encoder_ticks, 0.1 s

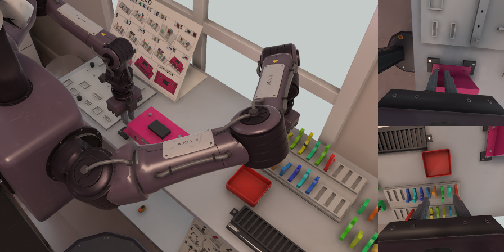R joints 111 40 -122 76 -77 20 123, 571 -310 184, 0 0 -100, -1 100 0, 55. L joints 94 37 -114 116 -69 -7 78, 384 129 64, 0 0 -100, 100 1 0, 15. Torso joints 822. Base. Camera -73 -594 1038, 46 44 -77, 69 -73 0
3316,2507,662,2914,1174,2272,3445,55,3113,2468,757,3371,1259,1968,2935,15,822,0,0,2048

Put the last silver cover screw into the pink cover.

3319,2505,663,2913,1170,2274,3444,55,3170,2522,765,3357,1231,2031,2870,15,819,0,0,2048
